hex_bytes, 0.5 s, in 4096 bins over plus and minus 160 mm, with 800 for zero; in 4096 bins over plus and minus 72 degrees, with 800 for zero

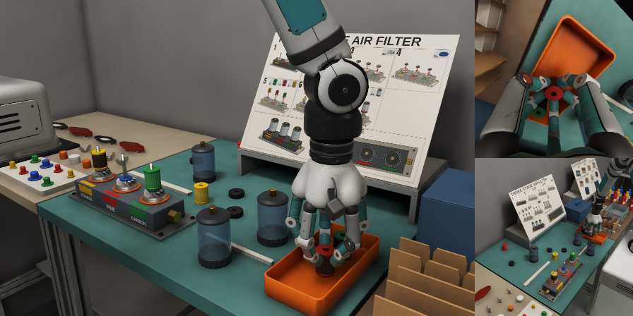R 125 348 551, 0 100 0, -47 0 88, 29, tips 0 -23 146, 22 -7 146, 13 18 146, -13 18 146, -22 -7 146. Base. Camera 391, -1 33 94, 100 3 0

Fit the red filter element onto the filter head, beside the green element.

802802768800800800C588007F680380D7F97FF80D80A8017F480E803800800800800800800
